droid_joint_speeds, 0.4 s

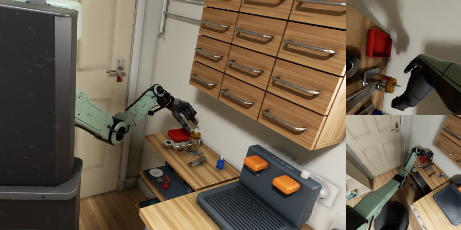R joints 35 45 64 -44 -65 -17, 618 -582 141, -45 -66 -60, 83 -56 0, 61, tips 19 1 148, 19 111 150, 8 52 89, -13 49 79. Torso joints 553. Base. Camera -593 -187 701, 90 -21 -38, -16 -97 16

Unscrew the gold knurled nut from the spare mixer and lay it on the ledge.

[0.01, 0.01, -0.04, 0.00, 0.02, 0.01, 0.46, 0.000, 0.000, 0.000, 0.000, 0.000, 0.000, 0.000, 0.000, 0.000, 0.000, 0.000, 0.000, 0.000, 0.000, 0.000, 0.000]
